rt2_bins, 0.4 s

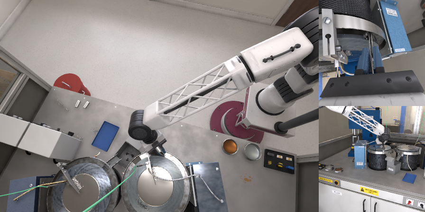R 671 600 295, -53 31 -79, -59 -80 8, 9. Camera 645 694 1137, 11 -34 -94, -96 -29 -1

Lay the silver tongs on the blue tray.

0 119 114 161 132 111 117 243
